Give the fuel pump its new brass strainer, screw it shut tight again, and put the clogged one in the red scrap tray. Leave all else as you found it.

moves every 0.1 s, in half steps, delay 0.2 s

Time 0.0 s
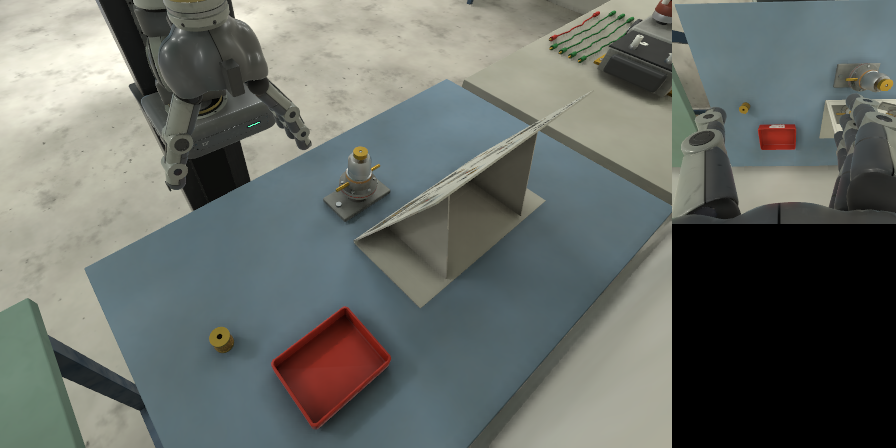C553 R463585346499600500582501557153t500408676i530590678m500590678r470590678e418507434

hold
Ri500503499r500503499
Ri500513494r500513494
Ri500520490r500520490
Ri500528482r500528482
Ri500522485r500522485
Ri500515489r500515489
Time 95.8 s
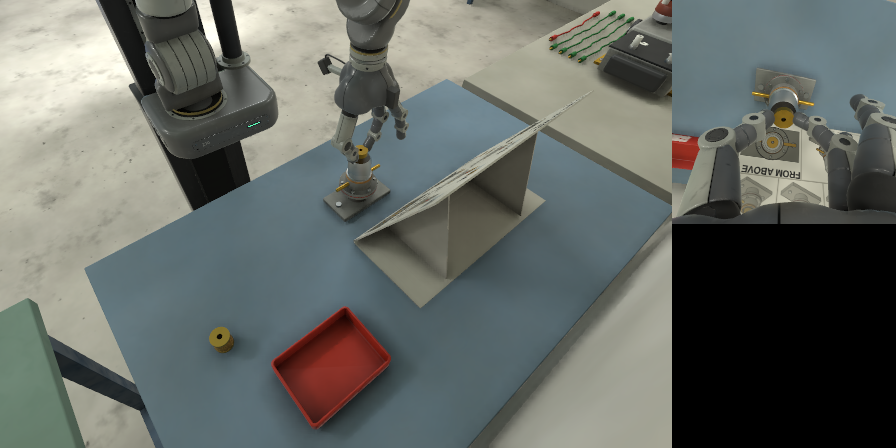C553 R511619386499600499562501579023t500475676i530594676m500521678r470594676e431509427

R498498500500402500500
R500500500500404500500
R498500500500416500500
R500498500500434500500
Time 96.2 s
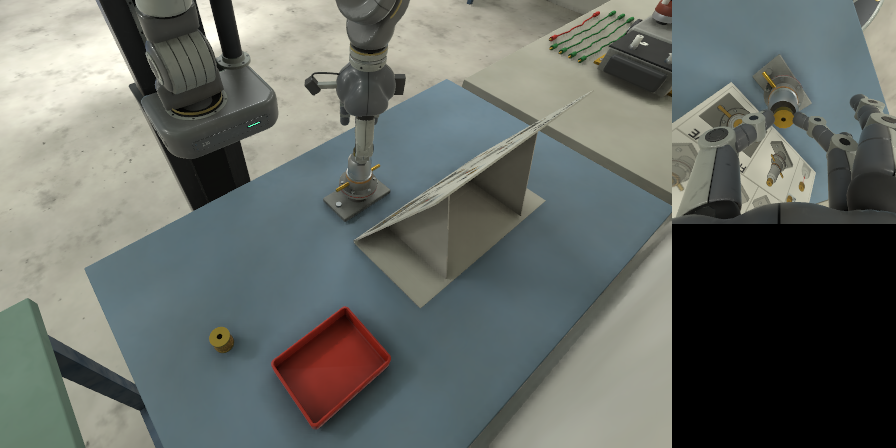C553 R511619386500600499491501600023t500475676i530594676m500521678r470594676e430509426

R500500500500458500500
R500500500
hold
hold
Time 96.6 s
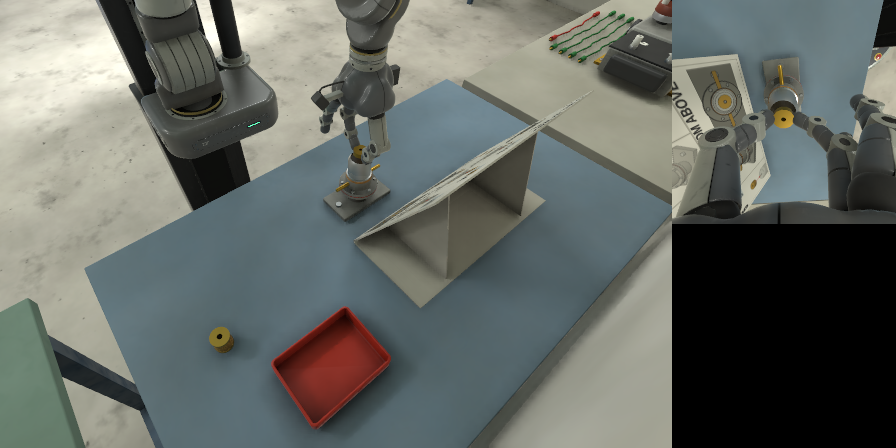C553 R511619386501600499451501587023t500475676i530594676m500521678r470594676e430509426

hold
Rt500505498m500492497
Rt500501499m500498499
Rt500499500m500501500
Rt500498500m500502500
Rt500497500m500503500
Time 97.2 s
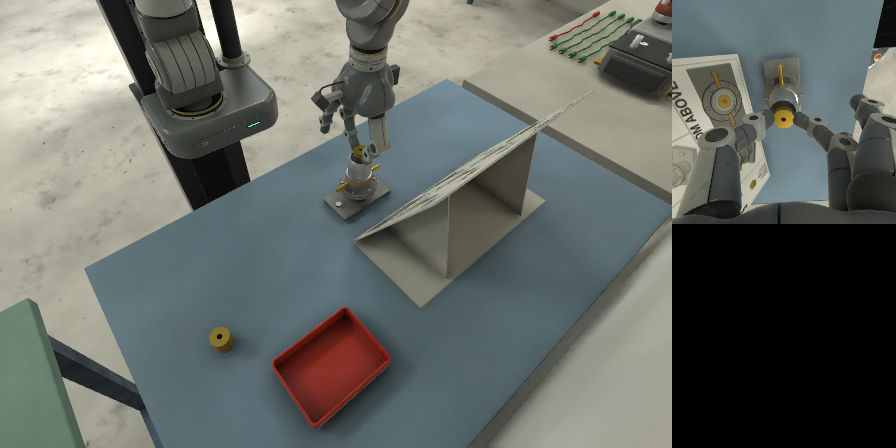C553 R511619386501600499451501587024t500475676i530594676m500522678r470594676e430509426

Rt500495500i500502499m500505500r500502499
Rt500495500i500516492m500505500r500516492
Rt500497500i500520489r500520489
hold
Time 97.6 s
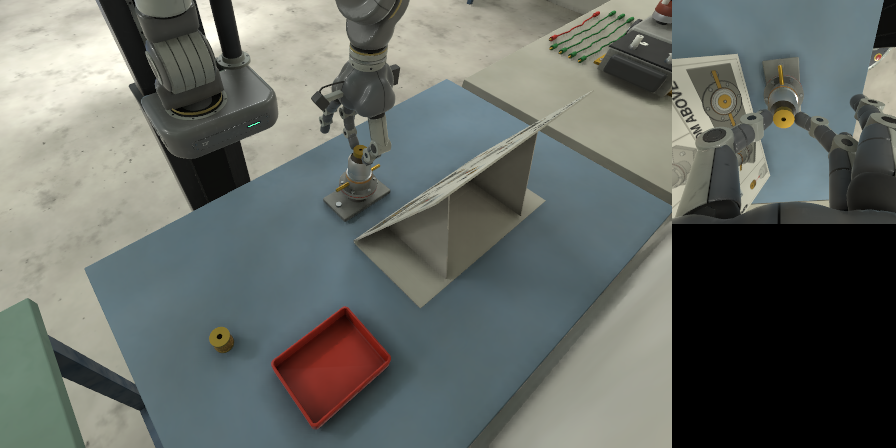C553 R511619386501600499451501587030t500472676i530595676m500525678r470594676e430509426

Ri500516489r500516489
Ri500511492r500511492
Ri500509493r500509493
R500500500500504500500i500504496r500505496
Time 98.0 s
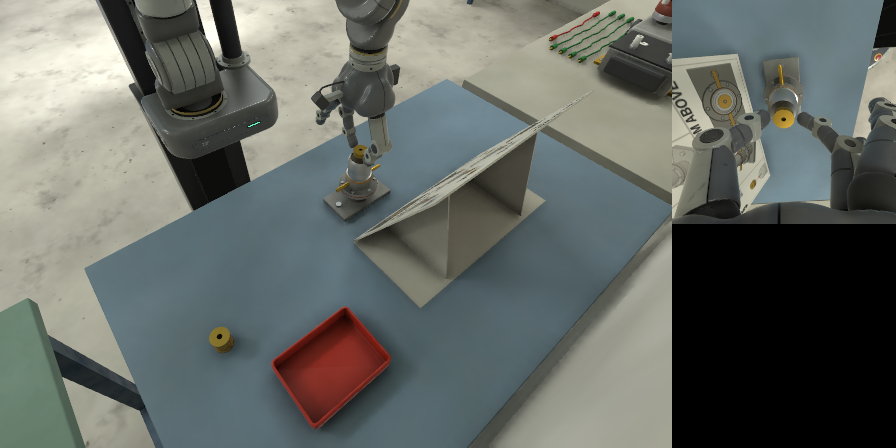C553 R511619386501600499451501587037t500469676i530613666m500529678r470613666e430509426

R500500500500524500500
R498500500500546500500
R498498500500572500500i500501499
R500498500500590500500
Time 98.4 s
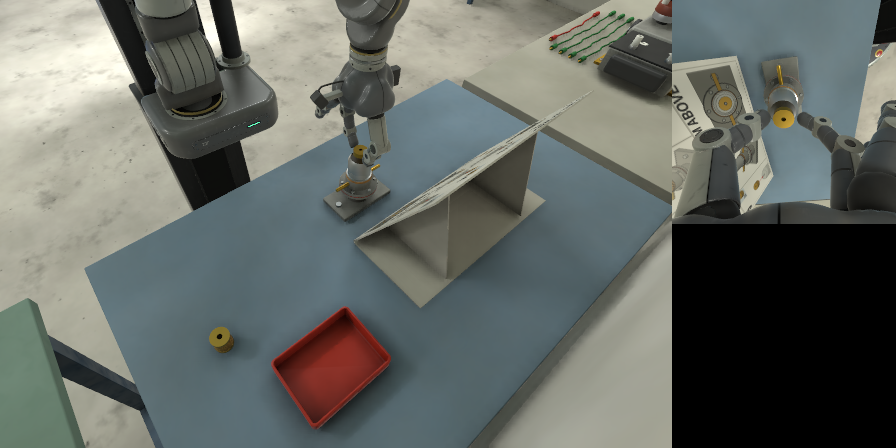C553 R511619386501600499454501589037t500469676i530623658m500529678r470624657e430509426

R500500500500596500500
R500500500500596500500
R500500500500598500500
R500500500500598500500
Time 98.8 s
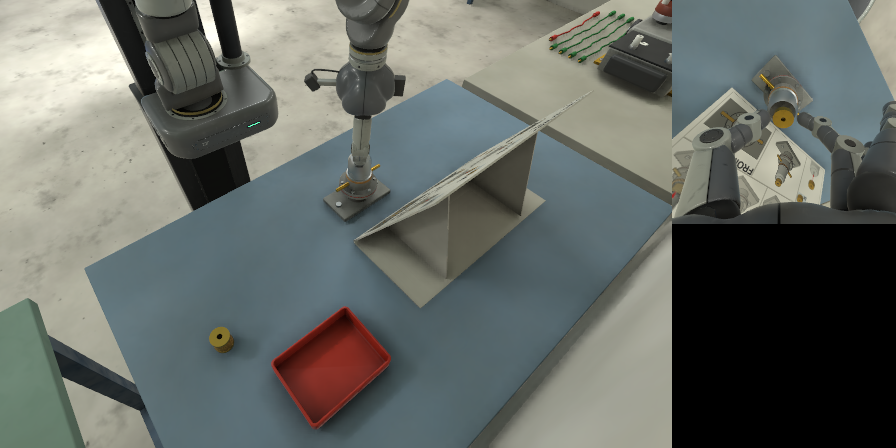C553 R511619386500600499520501598037t500469676i530624657m500529678r470625657e430509427

R500500500500596500500
R500500500500596500500
R498500500500598500500
R498500500500598500500
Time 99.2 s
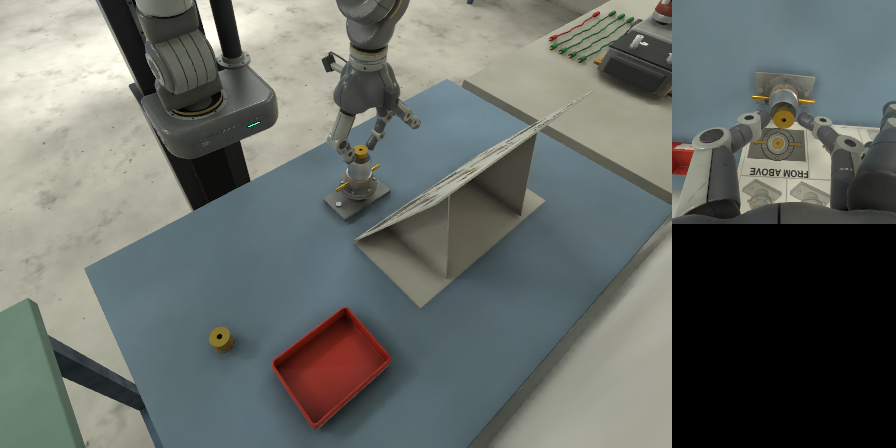C553 R511619387499600499582501558037t500469676i530624657m500529678r470625657e431509427

R500500500500596500500
R500500500500596498500
R500500500500596498500
R500500500500596500500
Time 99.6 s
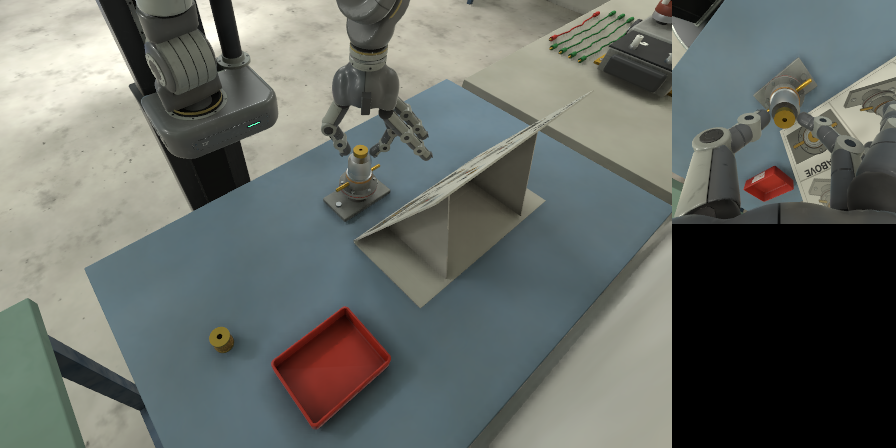C553 R510619387499600500599501486037t500469676i530624657m500529678r470625657e431509427

R502500502500596500500
R500500502500598500500
R498500500500598500500
R500500500500596498500
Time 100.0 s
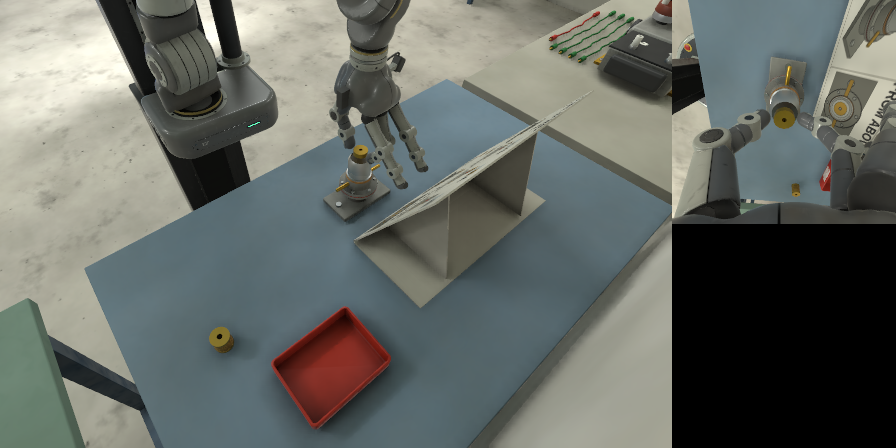C553 R511619387499600500570501428037t500469676i530624657m500529678r470625657e431509428

R500500500500596498500
R500500502500596500500
R500500500500596500500
R502500498500598500500
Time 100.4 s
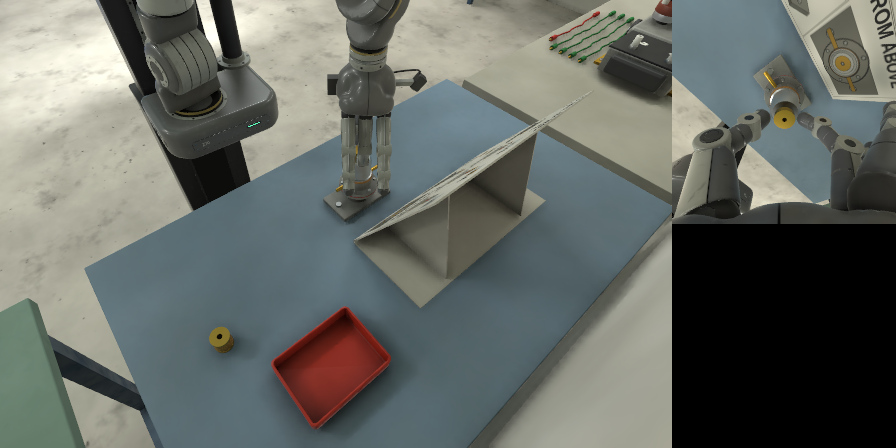C553 R511619387500600501502501400037t500469676i530624657m500529678r470625657e431509429

R500500500500598500500
R500500500500596500500
R500500500500596500500
R500500500500598500500
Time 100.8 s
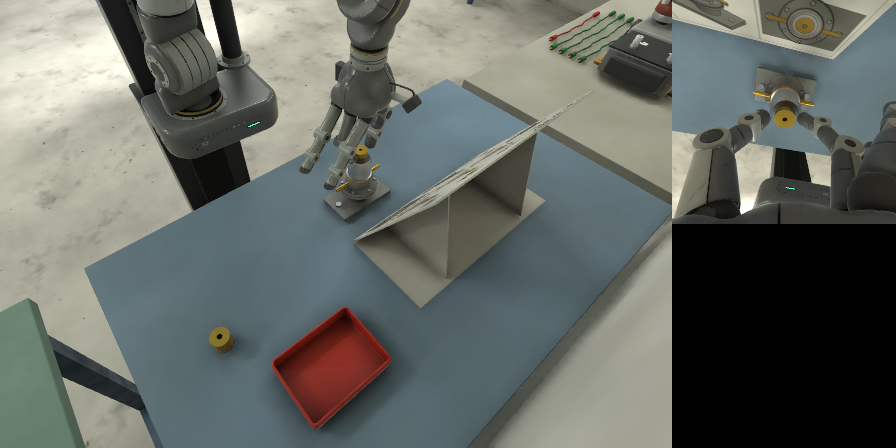C553 R512619387500600501433501426037t500469676i530624657m500529678r470625657e432509429

R500500500500596500500
R500500500500580500500
R500500498500560500500
R500500498500536500500
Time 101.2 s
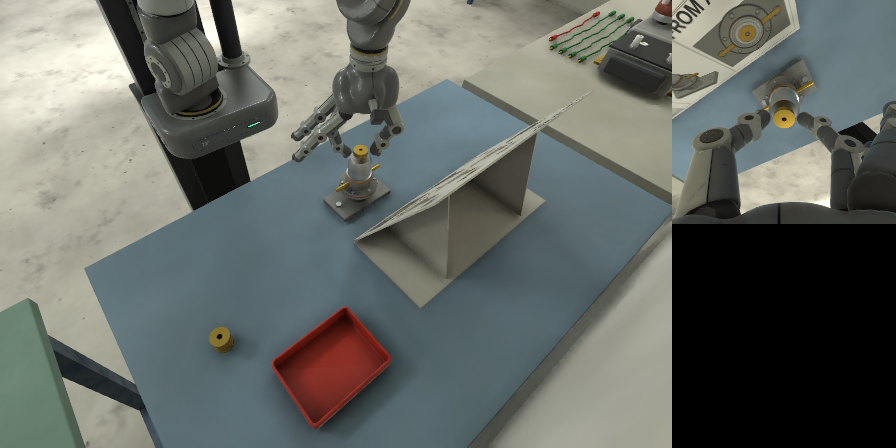C553 R512619387501600500400501501037t500469676i530624657m500529678r470625657e432509429

R500500500
hold
hold
Rt500505500m500495500
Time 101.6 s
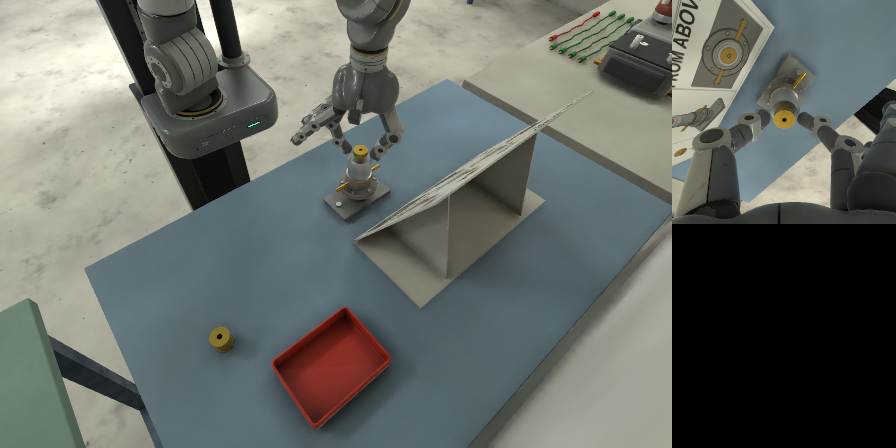C553 R512619386501600500405501531037t500469676i530624657m500529678r470625657e432509429

hold
Rt500505500m500495500
Rt500505500m500495500
Rt500505500m500495500
Rt500502500m500499500
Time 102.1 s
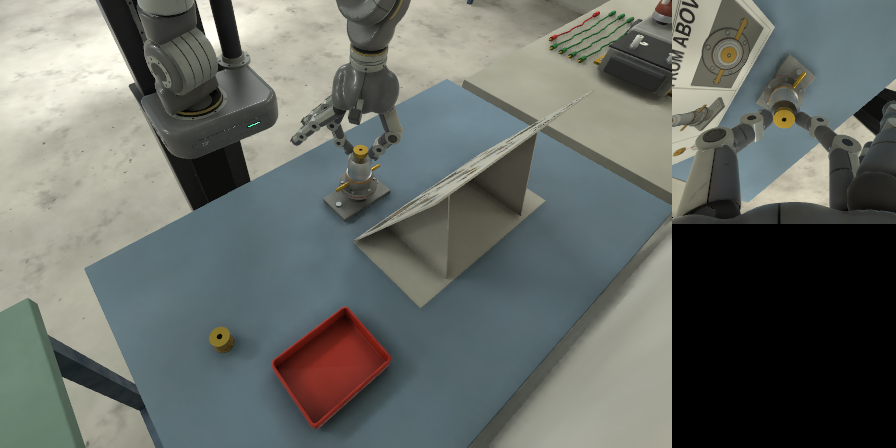C553 R511619386501600500405501530028t500473676i530624657m500525678r470625657e432509429

Rt500502499i500499501m500495498
Rt500505498i500495504m500491497r500496503
Rt500507497i500493506m500487495r500492507
Ri500492506m500488496r500492507
Rt500508498i500492506m500488496r500492506
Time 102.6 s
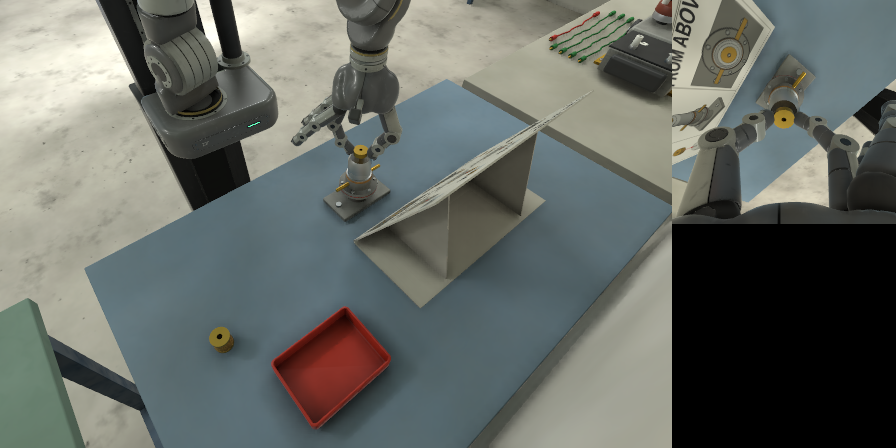C553 R511619386501600500405501530024t500475676i530622659m500522678r470622659e432509429

Ri500492506r500492506
Ri500492505r500492505
Ri500492505r500492505
Ri500492505r500492505
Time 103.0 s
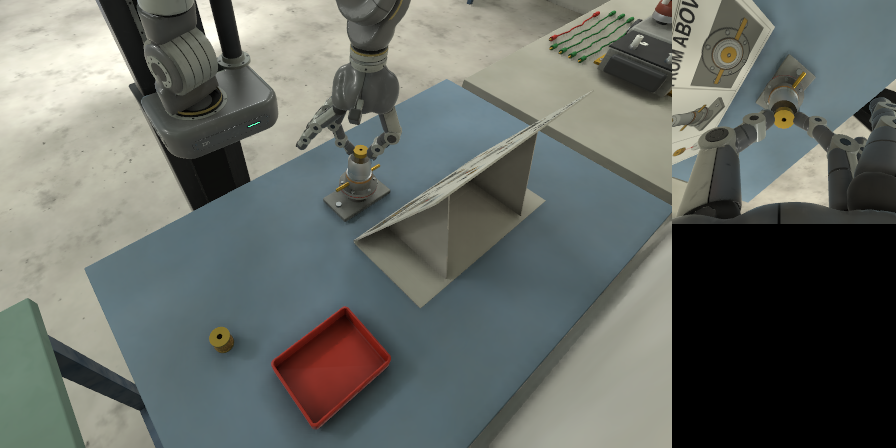C553 R511619386501600500405501530023t500476676i530613666m500522678r470613667e432509429

R500500500500492500500i500492505r500492505
R500500500500472500500i500492504r500493504
R500500500500448500500i500491504
R500500500500424500500i500493504r500497501
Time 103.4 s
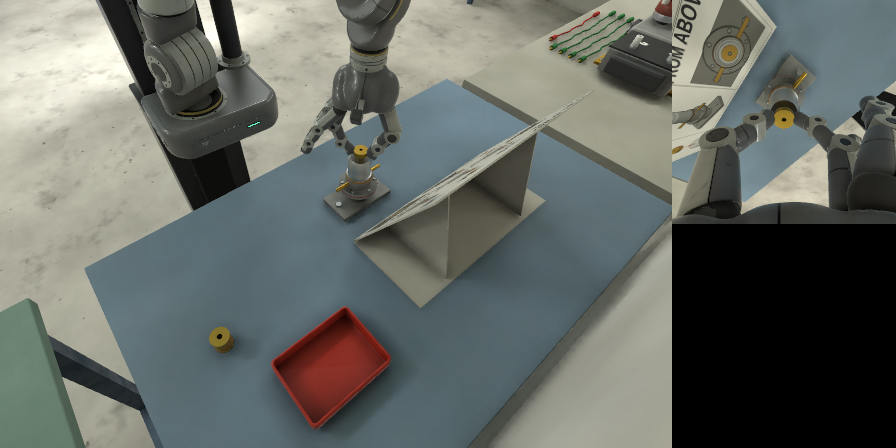C553 R512619386501600500403501525023t500476676i530603672m500522678r470603673e432509429

R500500500500408500500r500497501
R500500500500404500500
R500498500500402500500r500496502
R498498500500402500500
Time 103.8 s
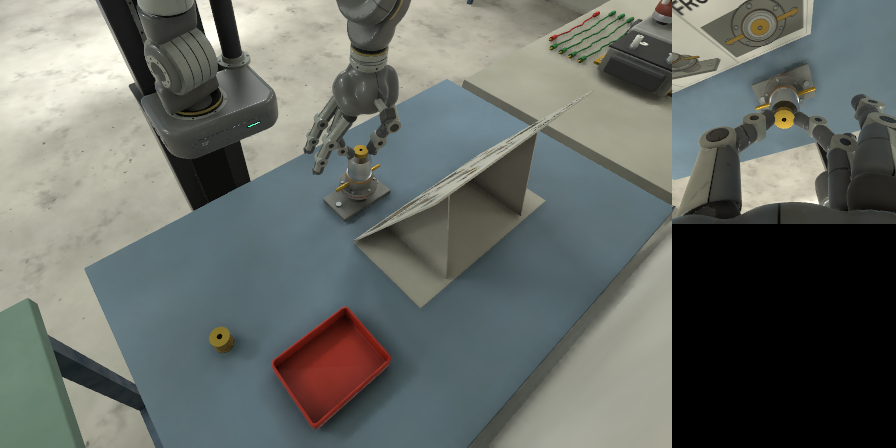C553 R512619387500600500406501465023t500476676i530596676m500522678r470598675e432509429

R500498500500404500500
R500500500500404500500
R500500500500402500500
R500500500500402500500
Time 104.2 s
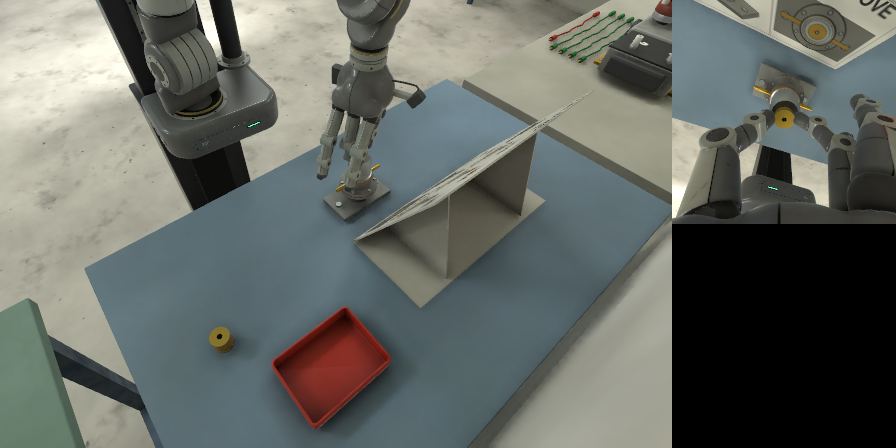C553 R511619387500600500456500410023t500476676i530595677m500522678r470595676e432509429

R500498500500404500500
R500500500500404500500
R500500500500402500500
R500498500500402500500
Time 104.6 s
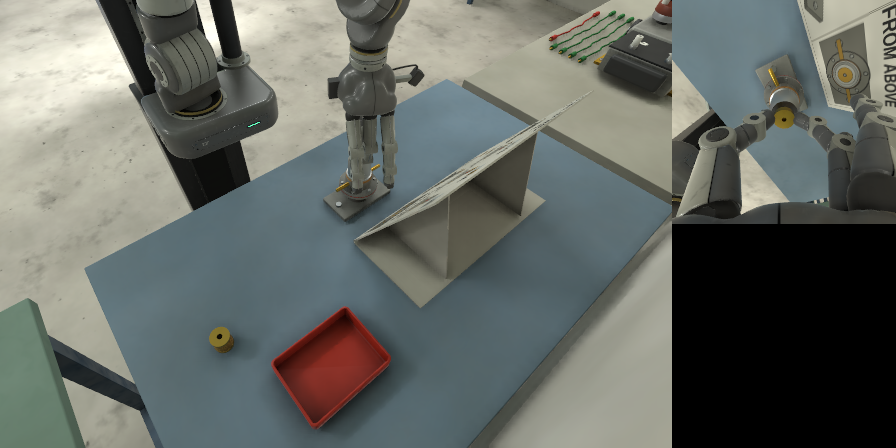C553 R511619387500600500520500402023t500476676i530595677m500522678r470595676e432509428

R500498500500402500500
R500500502500402500500
R500500502500404502500
R500498502500404502500
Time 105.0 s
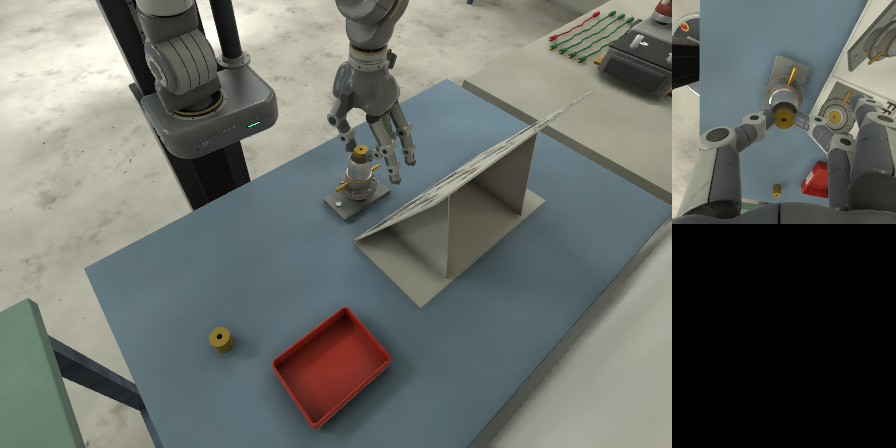C553 R511619387500600500587500450023t500476676i530595677m500522678r470595676e431509428

R500498502500404500500
R500498502500402500500
R500498502500402500500
R500500500500404500500
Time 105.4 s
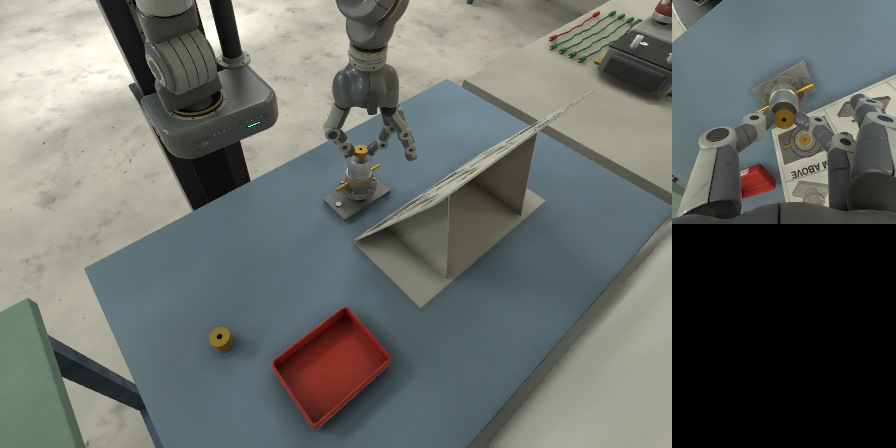C553 R510619387500600499597501523023t500476676i530595677m500522678r470595676e431509428

R500500500500404502500
R500500500500402502500
R498498500500402500500
R498498502500404500500
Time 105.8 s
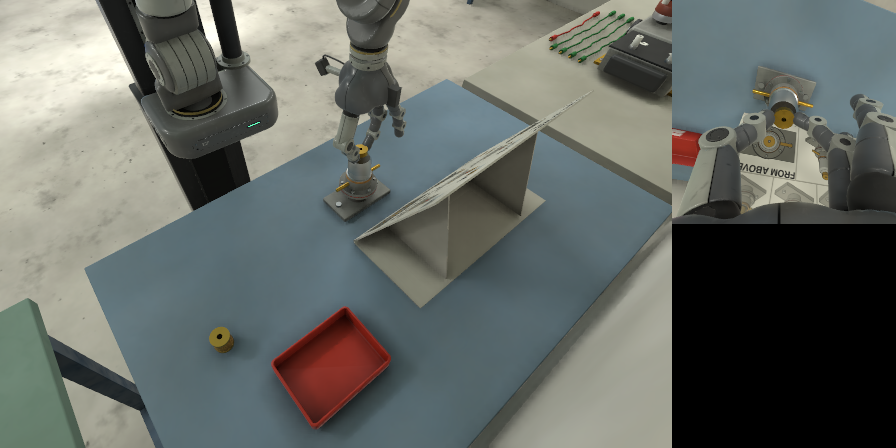C553 R511619386499600499556501583023t500476676i530595677m500522678r470595676e431509427

R500500502500404500500
R500500500500406500500
R500500500500422500500
R500500500500444500500
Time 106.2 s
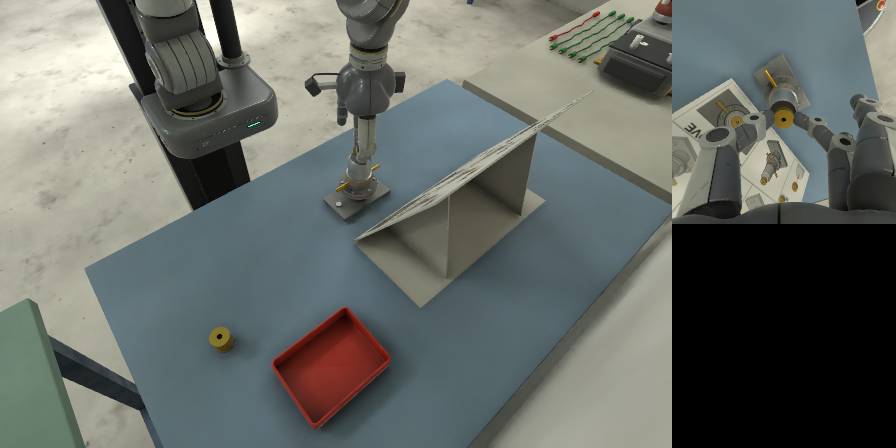C553 R511619386500600499484501599023t500476676i530595677m500522678r470595676e430509427

R500500500500470500500
hold
hold
hold
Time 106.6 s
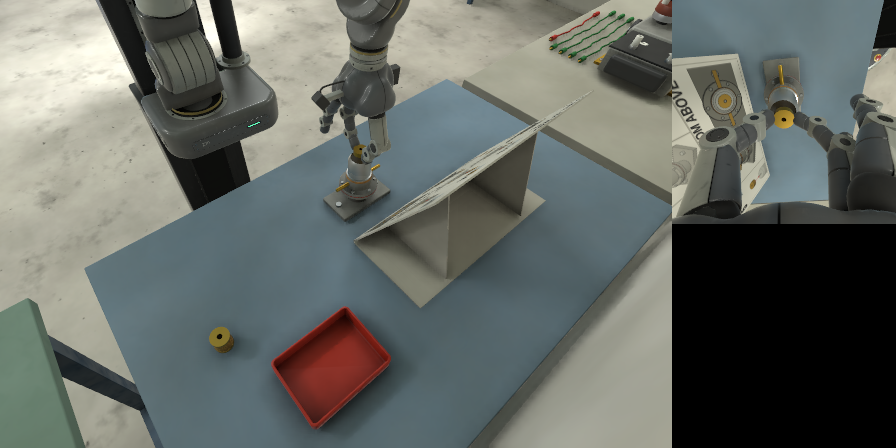C553 R511619386501600499450501587023t500476676i530595677m500522678r470595676e430509426

hold
R500498500
R500496500
R498494500
R498494500
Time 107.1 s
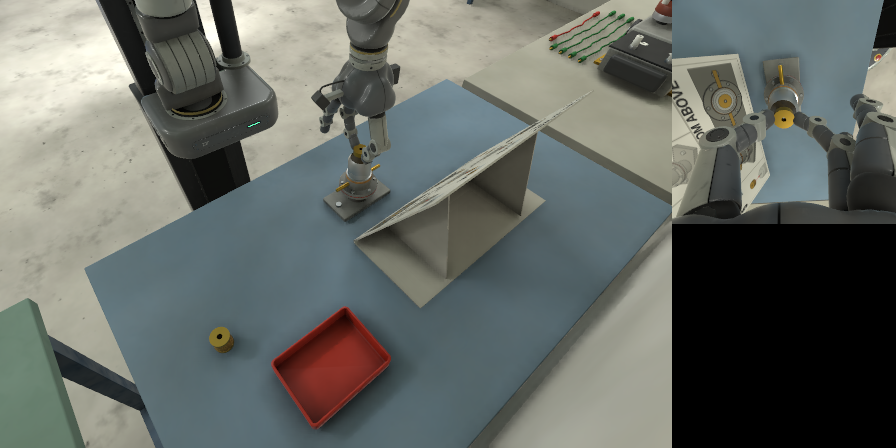C553 R511619386501600499451501587023t500476676i530595677m500522678r470595676e430509426

R500492500
R500490498
R500490500
R500490500
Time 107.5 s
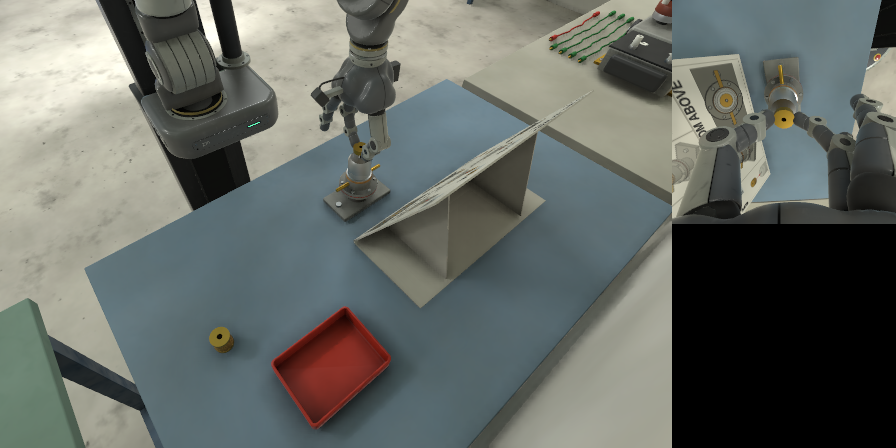C553 R511617386501600499451501587023t500476676i530595677m500522678r470595676e430509427

R500488500
R500488500
R500492500
R500496500
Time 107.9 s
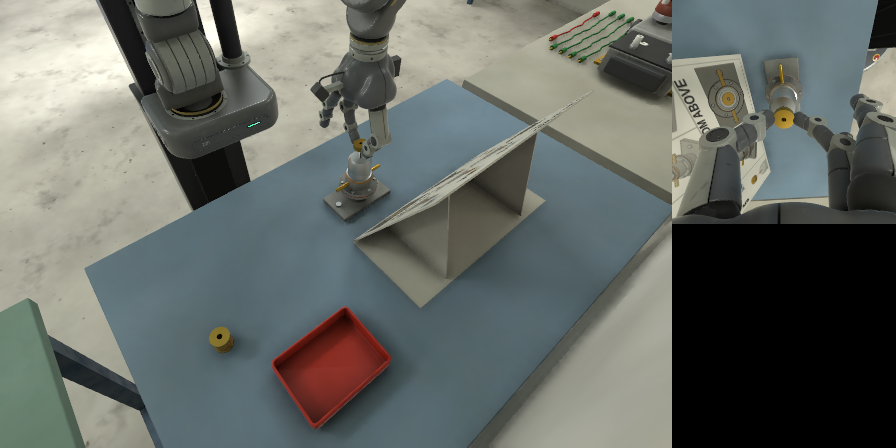C553 R511615386501600499451501587023t500476676i530595677m500522678r470595676e429508428

hold
hold
R504494504500504500500
R508488508500510500500
R515486515500516500500
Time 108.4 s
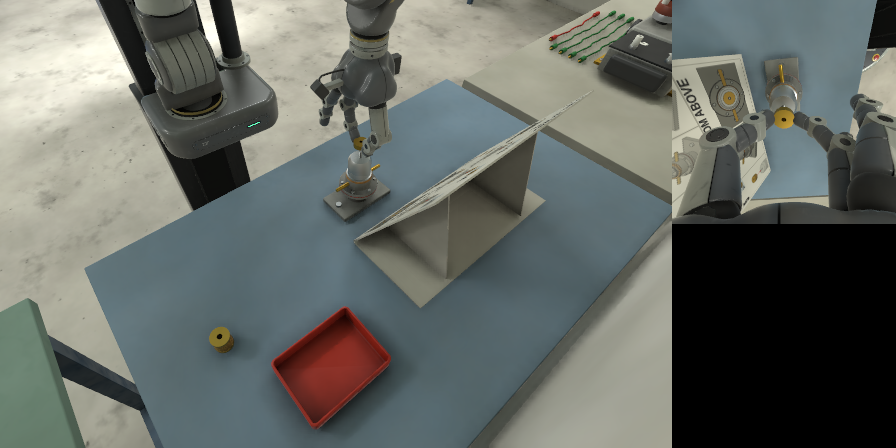C553 R511614386501600499451501587023t500476676i530595677m500522678r470595676e429508428

R523486523500520500500
R531492533500526500500
R538500539500532500500
R540504540500532500500
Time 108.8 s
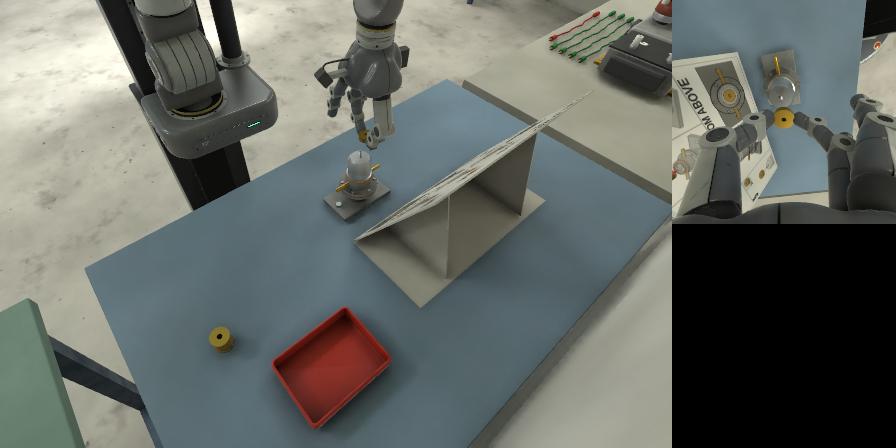C553 R514611389501600499461501592023t500476676i530595677m500522678r470595676e430508428

R540504542500532500500e519506483
R538502543500532500500
R536502539500532500500
R538504539502532500500
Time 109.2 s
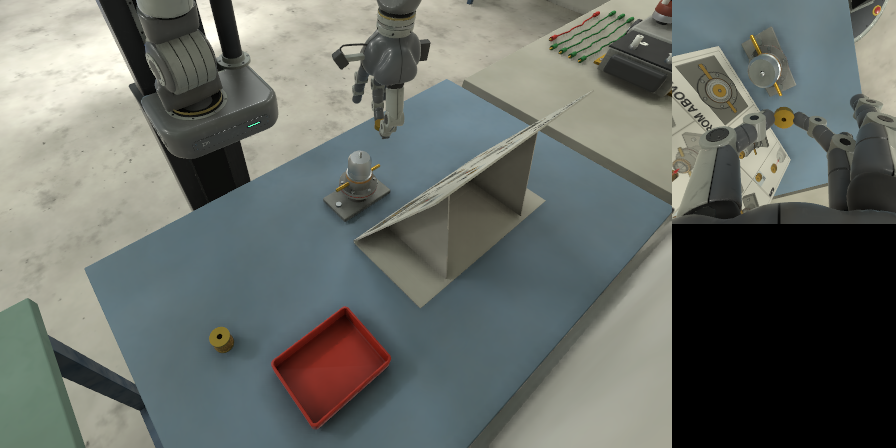C553 R522612397500600499482501598023t500476676i530595677m500522678r470595676e434510426

R538508539502534498500
R536516537500534498500
R532524537500532500500
R529534533500532500500
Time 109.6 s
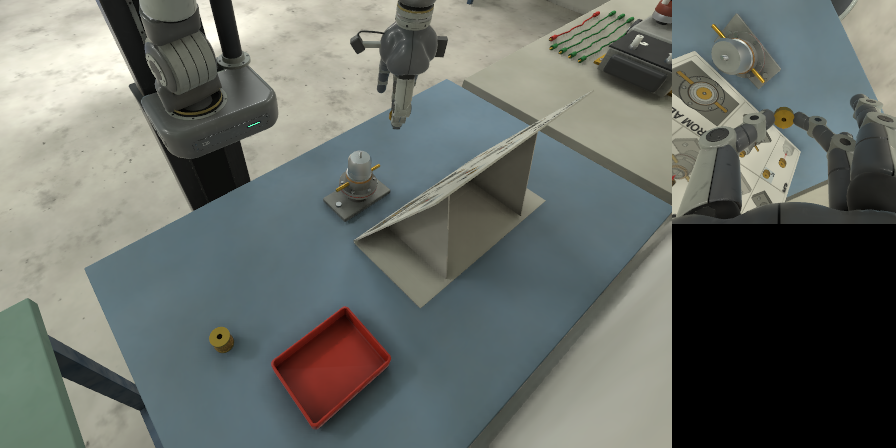C553 R530612406499600499507501600023t500476676i530595677m500522678r470595676e440511423

R527542529500532498500
R519546521500532498500
R511550514500532498500
R506554506500532498500
